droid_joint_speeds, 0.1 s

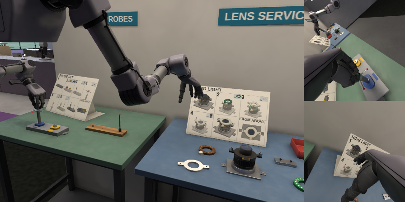R joints 18 18 88 4 -68 25, 585 -428 1120, 7 2 -100, 91 -41 5, 96, tips 15 -12 123, 26 105 124, 5 106 125, -16 106 122, -40 102 103. L joints 7 36 83 72 -97 -97, 388 411 1016, 1 0 -100, 10 100 0, 7, tips 15 -35 124, 21 -55 124, 5 -59 125, -12 -43 55, -28 -40 51. Torso joints 716. Base. Camera -449 -623 1399, 90 34 -28, 36 -93 2

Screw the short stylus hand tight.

[0.00, 0.00, 0.00, 0.00, 0.00, 0.00, 0.00, 0.000, 0.000, 0.000, 0.000, 0.000, 0.000, 0.000, 0.000, 0.000, 0.000, 0.000, 0.000, 0.000, 0.000, 0.000, -0.22, 0.16, 0.19, 0.25, 0.45, 0.52, 1.00, 0.000, 0.060, 0.020, 0.000, -0.021, 0.001, 0.000, -0.036, 0.015, 0.000, 0.000, 0.000, 0.000, 0.000, 0.000, 0.000, 0.000, 0.000, 0.00]
